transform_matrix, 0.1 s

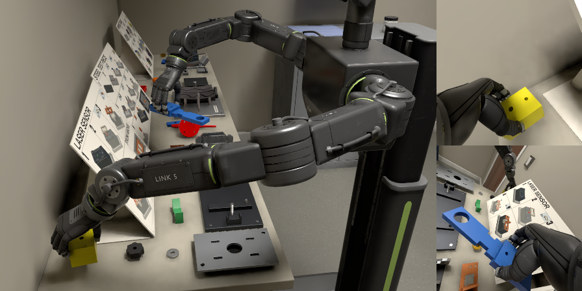R 502 -209 183, 0 0 -100, 64 77 0, 44, tips 12 11 105, 18 67 105, 3 67 105, -11 67 102, -23 62 92. L 704 245 88, 3 -26 -97, -99 -10 0, 44, tips 14 -9 105, 18 -65 105, 3 -65 105, -11 -65 102, -23 -62 92. Base. Camera 509 919 644, -12 -88 -47, -99 13 0
right matrix: -0.767 0.642 -0.003 0.502 0.641 0.767 0.003 -0.209 0.005 0.000 -1.000 0.183; gripper: 0.044; thumb: 0.012 0.011 0.105; index: 0.018 0.067 0.105; middle: 0.003 0.067 0.105; ring: -0.011 0.067 0.102; little: -0.023 0.062 0.092
left matrix: 0.101 -0.994 0.029 0.704 -0.961 -0.105 -0.256 0.245 0.257 -0.003 -0.966 0.088; gripper: 0.044; thumb: 0.014 -0.009 0.105; index: 0.018 -0.065 0.105; middle: 0.003 -0.065 0.105; ring: -0.011 -0.065 0.102; little: -0.023 -0.062 0.092
base: 0.000 0.000 0.000

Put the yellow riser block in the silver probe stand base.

right matrix: -0.767 0.642 -0.003 0.501 0.642 0.767 0.003 -0.209 0.004 0.000 -1.000 0.183; gripper: 0.029; thumb: 0.013 0.045 0.095; index: 0.017 0.048 0.101; middle: 0.003 0.056 0.102; ring: -0.011 0.061 0.102; little: -0.022 0.060 0.092
left matrix: 0.100 -0.995 0.025 0.679 -0.961 -0.103 -0.257 0.252 0.258 0.001 -0.966 0.122; gripper: 0.030; thumb: 0.013 -0.043 0.096; index: 0.018 -0.046 0.101; middle: 0.003 -0.054 0.103; ring: -0.010 -0.060 0.101; little: -0.023 -0.061 0.092
